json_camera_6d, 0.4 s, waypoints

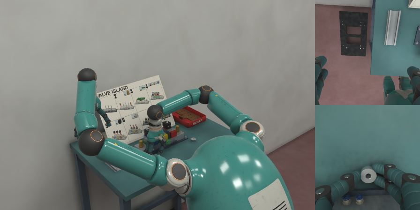R -7 246 1757, 2 90 43, -80 28 -54, 16, tips 0 -17 145, 12 15 146, -12 16 146. L -270 101 1514, 3 90 44, 79 -29 54, 126, tips 0 75 145, 12 -74 147, -12 -74 147. Base. Camera 1007, -3 -90 -44
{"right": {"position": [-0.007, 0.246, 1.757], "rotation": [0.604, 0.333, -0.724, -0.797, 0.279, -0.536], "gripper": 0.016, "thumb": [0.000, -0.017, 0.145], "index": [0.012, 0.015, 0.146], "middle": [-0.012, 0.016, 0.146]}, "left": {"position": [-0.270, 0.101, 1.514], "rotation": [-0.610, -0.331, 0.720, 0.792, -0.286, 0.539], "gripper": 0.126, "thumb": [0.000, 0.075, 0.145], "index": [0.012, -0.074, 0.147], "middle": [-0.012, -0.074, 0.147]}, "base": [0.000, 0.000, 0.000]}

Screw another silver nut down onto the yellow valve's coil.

{"right": {"position": [-0.007, 0.237, 1.752], "rotation": [0.604, 0.333, -0.724, -0.796, 0.279, -0.537], "gripper": 0.001, "thumb": [0.000, -0.003, 0.139], "index": [0.012, 0.002, 0.141], "middle": [-0.012, 0.004, 0.141]}, "left": {"position": [-0.270, 0.101, 1.514], "rotation": [-0.610, -0.331, 0.720, 0.792, -0.286, 0.539], "gripper": 0.126, "thumb": [0.000, 0.075, 0.145], "index": [0.012, -0.074, 0.147], "middle": [-0.012, -0.074, 0.147]}, "base": [0.000, 0.000, 0.000]}
